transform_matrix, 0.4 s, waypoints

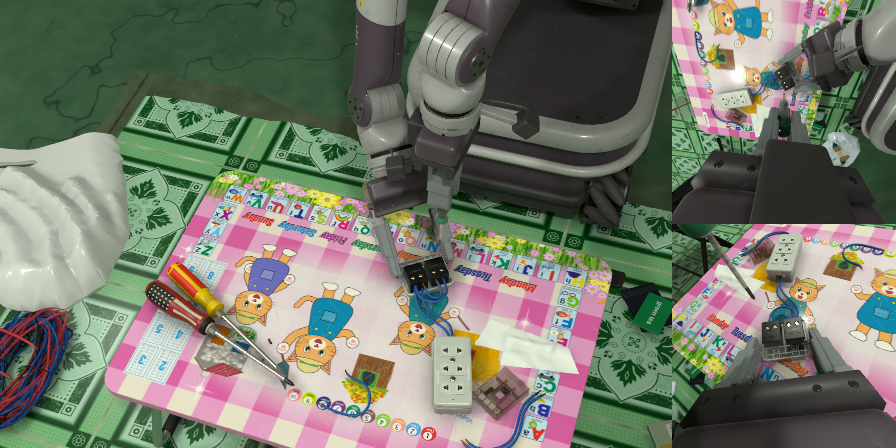R 540 -52 276, 60 47 -65, 61 -79 -1, 67. L 548 -20 443, 6 -3 -100, -100 7 -6, 18. Camera 1347 201 1429, -56 -26 -78, -34 94 -7
right matrix: 0.515 0.612 0.600 0.540 0.394 -0.791 0.468 -0.052 0.761 -0.005 -0.649 0.276; gripper: 0.067
left matrix: -0.068 -0.996 0.059 0.548 -0.997 0.067 -0.025 -0.020 0.021 -0.061 -0.998 0.443; gripper: 0.018

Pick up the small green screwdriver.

right matrix: 0.514 0.613 0.600 0.541 0.393 -0.790 0.471 -0.052 0.762 -0.006 -0.647 0.276; gripper: 0.055
left matrix: -0.068 -0.996 0.060 0.548 -0.997 0.067 -0.025 -0.020 0.021 -0.061 -0.998 0.440; gripper: 0.000
